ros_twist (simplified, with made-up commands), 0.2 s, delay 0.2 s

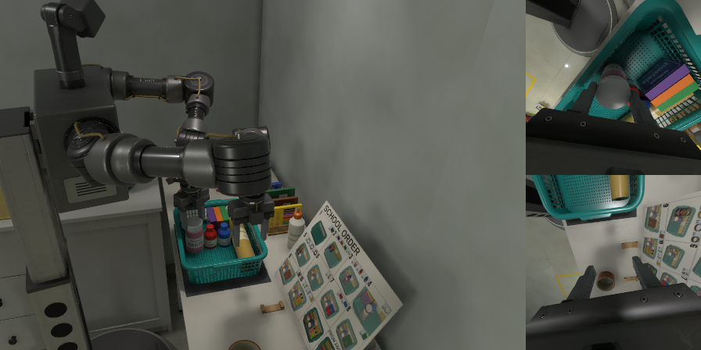R 408 -353 1101, 0 1 -100, 100 -4 0, 66. L 334 -55 971, 0 0 -100, 93 36 0, 58. Base. Camera 37 -1157 1820, 38 77 -51, 91 -42 4

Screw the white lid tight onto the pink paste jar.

right_twist: {linear: {x: 0.000, y: 0.000, z: 0.000}, angular: {x: 0.00, y: 0.00, z: 0.00}}
right_gripper: {position: 0.066}
left_twist: {linear: {x: 0.002, y: -0.003, z: -0.003}, angular: {x: 0.00, y: 0.00, z: 0.00}}
left_gripper: {position: 0.047}
cmd_vel: {linear: {x: 0.000, y: 0.000}, angular: {z: 0.00}}
